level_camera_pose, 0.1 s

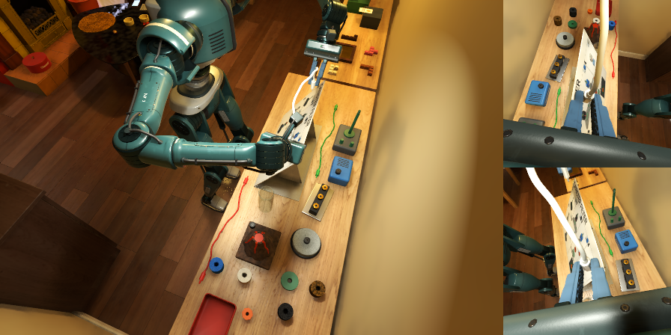R 99 616 470, 32 67 67, 91 -2 -42, 13. L 201 616 726, -24 75 -62, -92 4 40, 13. Base. Camera 996, -1 85 53, 100 1 0
R525654367532567567591498458013 L550654431476575438408504540013 B500500500

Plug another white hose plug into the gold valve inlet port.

R525654367532567567591498458000 L550654431476575438408504540006 B506500500
